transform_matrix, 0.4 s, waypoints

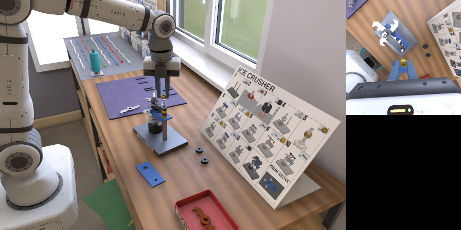R 506 42 228, 1 0 -100, 90 -44 1, 17. Camera 266 -694 643, 29 79 -54, 94 -35 0
matrix: 0.440 0.898 0.012 0.506 0.898 -0.440 -0.004 0.042 0.002 0.013 -1.000 0.228; gripper: 0.017

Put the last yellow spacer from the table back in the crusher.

matrix: 0.510 0.860 0.006 0.514 0.860 -0.510 -0.003 0.062 0.001 0.007 -1.000 0.218; gripper: 0.000
